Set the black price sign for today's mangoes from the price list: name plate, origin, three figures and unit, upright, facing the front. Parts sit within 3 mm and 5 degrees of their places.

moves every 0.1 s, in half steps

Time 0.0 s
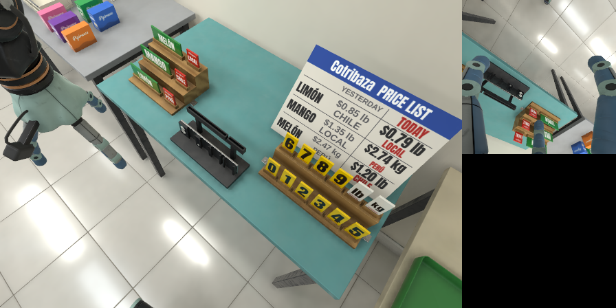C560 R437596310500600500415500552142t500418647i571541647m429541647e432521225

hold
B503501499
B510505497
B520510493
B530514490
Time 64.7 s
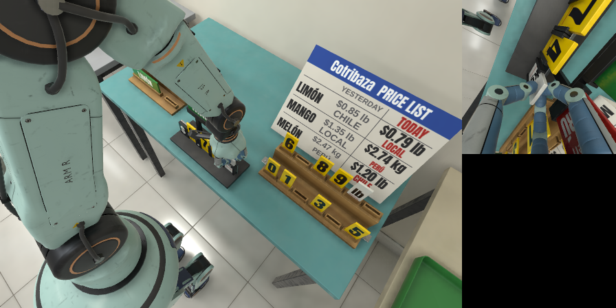C560 R504657337509599510565487574001t500490645i505505645m495505644e464522300

Rt500487501i515506501m485506502
Rt500485502i516507502m484507503
Rt500485503i515507504m485507504
R500500500t500494502i508504502m492504502
Rt500500501
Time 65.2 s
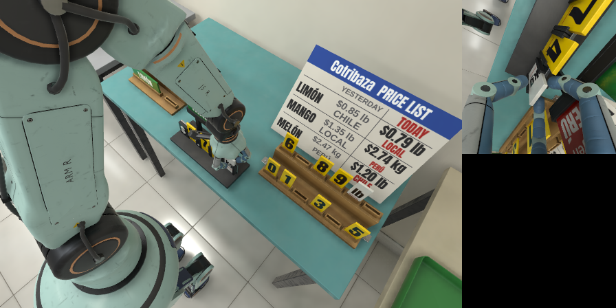C560 R504658337509599510565486574034t500473647i521512647m479512647e465522300

R500496500t500502500
R497474498
R496446495
R494420487499500502500
R492408479
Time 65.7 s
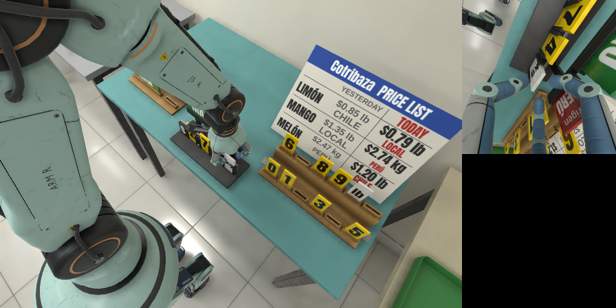C560 R503647336509599510565487574034t500475647i522512647m478512647e457518292

R492400474494500506500
R494400471490500508500
R495406469489500510500
R494414471489500510500
R494428475490500508500
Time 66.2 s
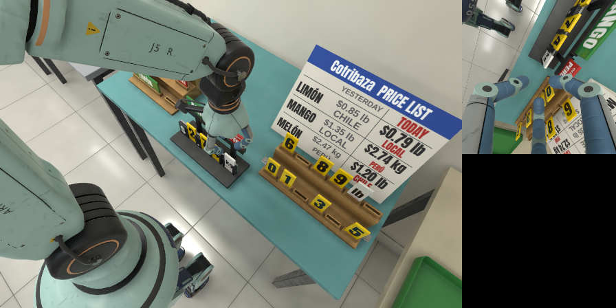C560 R501621328502600504566495575034t500475647i522512647m478512647e441515279

R494446482491500507500
R498470492
R501490498
hold
hold
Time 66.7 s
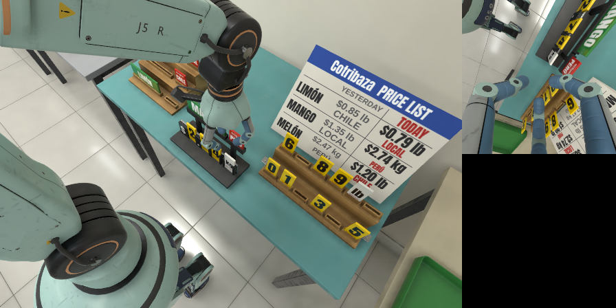C560 R500614326500600500566500575034t500475647i522512647m478512647e439515277

hold
hold
hold
hold
hold
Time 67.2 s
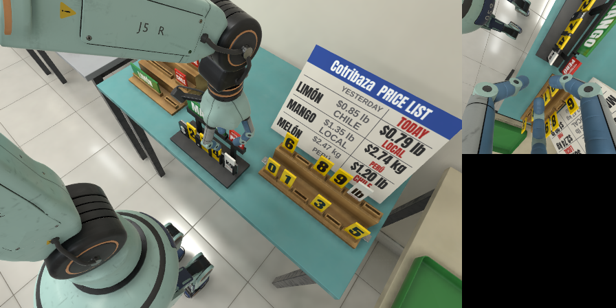C560 R500614326500600500566500575034t500475647i522512647m478512647e439515277

hold
hold
hold
hold
hold
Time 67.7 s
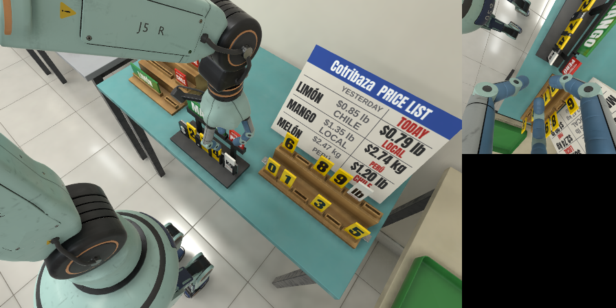C560 R500614326500600500566500575034t500475647i522512647m478512647e439515277

done
